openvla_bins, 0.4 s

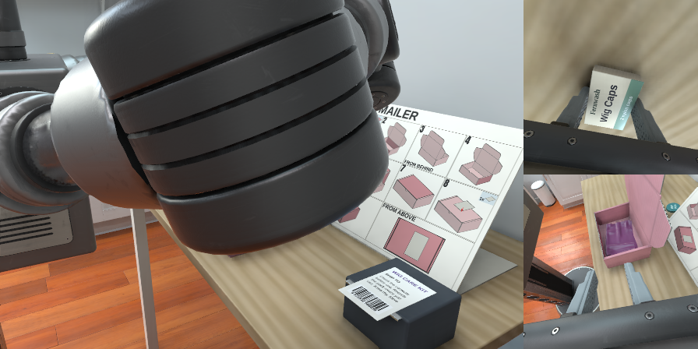R 32 -38 620, -35 34 87, 89 -15 42, 40. L -22 -37 1316, -10 91 40, -56 28 -78, 58. Base. Camera 425, 0 -94 -34

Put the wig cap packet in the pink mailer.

128 128 128 128 128 128 92 126 110 121 128 137 131 125 128 128 128
